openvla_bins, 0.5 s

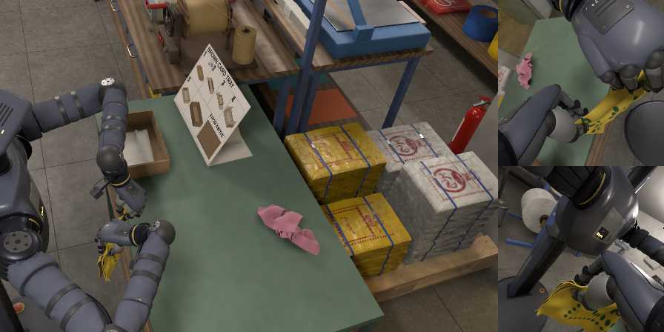R -410 239 1443, -46 54 71, -84 -51 -15, 1, tips 15 32 125, 24 48 125, 7 49 126, -10 43 56, -22 42 51. L -373 150 1534, -41 56 72, -87 -48 -12, 0, tips 13 -35 125, 26 -48 125, 5 -50 125, -10 -43 56, -22 -42 51. Base. Camera 2270, 11 -69 -72

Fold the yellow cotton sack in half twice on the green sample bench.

128 128 128 128 128 128 0 128 128 128 128 128 128 128 128 128 128 128 128 128 128 128 128 128 129 128 128 128 0 128 128 128 128 128 128 128 128 128 128 128 128 128 128 128 128 128 162
